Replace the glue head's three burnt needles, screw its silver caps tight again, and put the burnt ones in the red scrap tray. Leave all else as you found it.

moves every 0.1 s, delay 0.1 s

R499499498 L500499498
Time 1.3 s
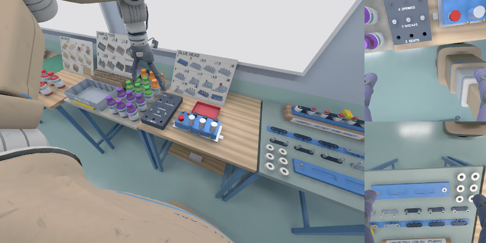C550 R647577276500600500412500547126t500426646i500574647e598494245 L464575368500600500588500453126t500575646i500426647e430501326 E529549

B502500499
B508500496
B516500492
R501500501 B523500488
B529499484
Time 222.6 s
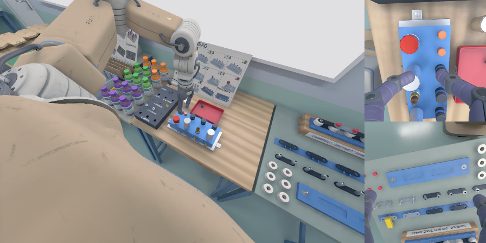C556 R654576237500600500427500569126t500426646i500574647e598492221 L503617348500600500550500586027t500522646i500478647e456525353 E544555

L524497472
L522499473
L520502476
L515512482
L509521489
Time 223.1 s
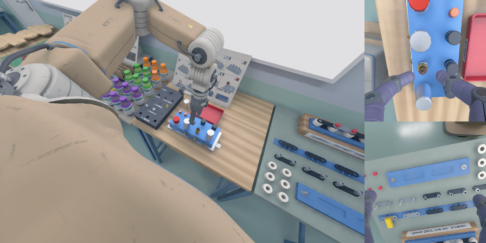C556 R654577237500600500427500569126t500426646i500574647e598492221 L517619334499600500550500586027t500522646i500478647e473527350 E544555

L504525494
L501523498
L498520499
L498516499
L498510498
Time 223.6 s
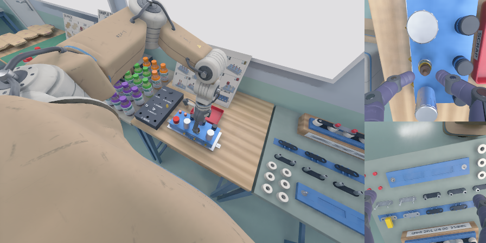C556 R654577237500600500427500569126t500426646i500574647e598492221 L519630332499600500550500586027t500522646i500478647e476534349 E544555

hold
hold
hold
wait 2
L498499500
L498499501
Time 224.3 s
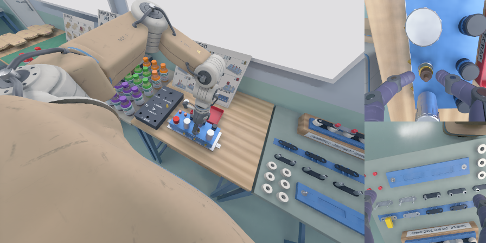C556 R654577237500600500427500569126t500426646i500574647e598492221 L518633332500600500550500586027t500522646i500478647e476536349 E544555

hold
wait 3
L500499498
hold
hold
hold
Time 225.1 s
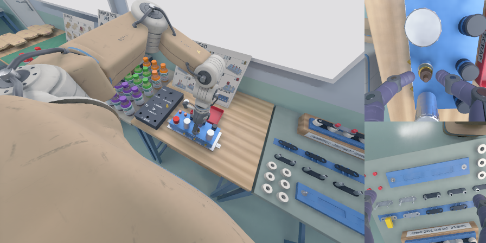C556 R654577237500600500427500569126t500426646i500574647e598492221 L518633332500600500550500586027t500522646i500478647e476536349 E544555

Lt500496501i500506500
hold
Lt500495500i500506500
Lt500494500i500506500
Lt500494500i500506500
Lt500497500i500506500
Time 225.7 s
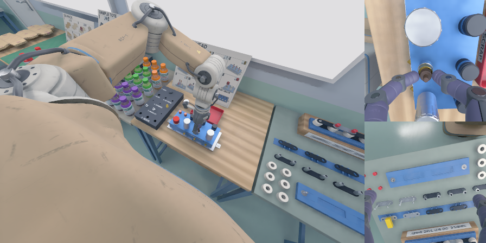C556 R654577237500600500427500569126t500426646i500574647e598492221 L518633332500600500550500586015t500516646i500485647e476536349 E544555

Lt500496498i500507497
Lt500492496i500512494
Lt500488494i500517491
Li500516493
Li500516493
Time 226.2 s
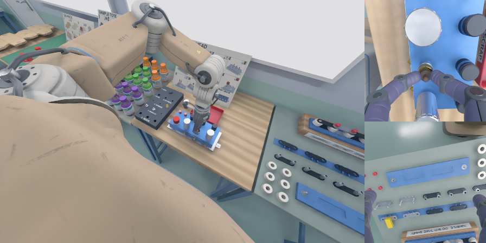C556 R654577237500600500427500569126t500426646i500574647e598493221 L518633332500600500550500586010t500514646i500487646e476536349 E544555

Lt500489496
Lt500492497i500512495
Lt500495498i500507497
hold
L499497500i500508497
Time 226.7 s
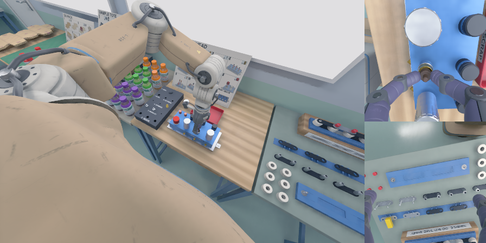C556 R654577237500600500427500569126t500426646i500574647e598492221 L518633332500600500550500586011t500514646i500487647e476536349 E544555

L499495500
L498493499
L498492499
L499490499
L499489500
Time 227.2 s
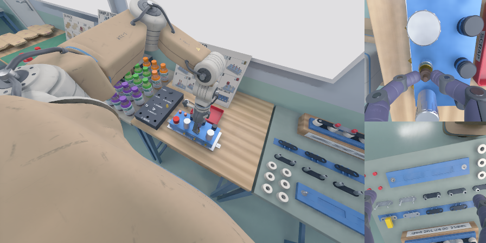C556 R654577237500600500427500569126t500426646i500574647e598492221 L518630332500600500550500586011t500514646i500487647e475534350 E544555

L499488500
L499489500
L499490499
L499490500
L499491500
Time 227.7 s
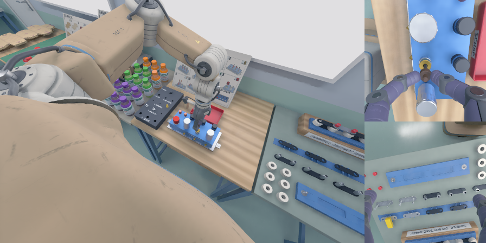C556 R654577237500600500427500569126t500426646i500574647e598492221 L518625332500600500550500586011t500514646i500487647e475531350 E544555

L499492499
L499494499
L499496499
hold
hold
L502493504
